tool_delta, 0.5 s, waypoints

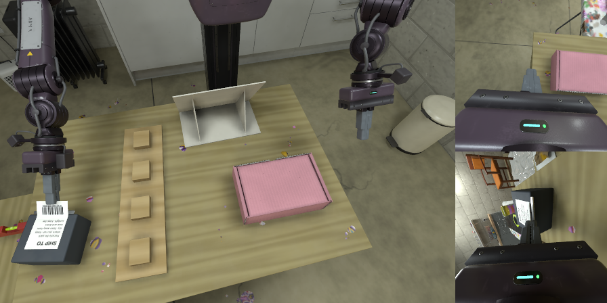R -426 569 192, 0 57 -82, -1 82 57, 0. L 347 492 338, 14 77 -63, -98 1 -20, 0. Base. Camera 668, 1 86 50, 100 -1 0

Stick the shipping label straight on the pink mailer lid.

R494464450499500500499 L500501499500500500501 B500500501
